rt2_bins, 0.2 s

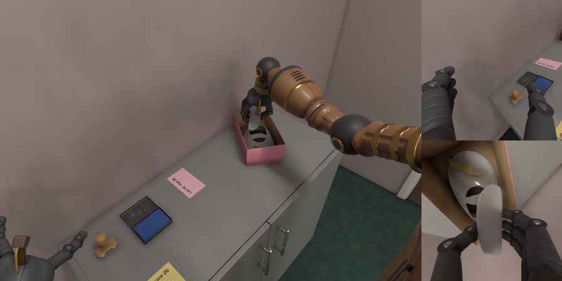R 716 -510 124, 24 -9 -97, 78 61 14, 30, tips 0 -24 144, 23 24 147, 0 23 147, -23 22 147. L 666 254 276, 83 -46 -31, -55 -74 -39, 126, tips 0 76 145, 23 -74 147, 0 -74 147, -23 -74 147. Camera 190 206 788, 55 -50 -67, -70 -71 -5

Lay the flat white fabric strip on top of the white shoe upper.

0 119 143 128 128 128 128 199 128 128 128 128 128 128 128 128 128 128 128 128 128 128 128 128 128 128 0 128 128 128 128 128 128 128 128 128 128 128 128
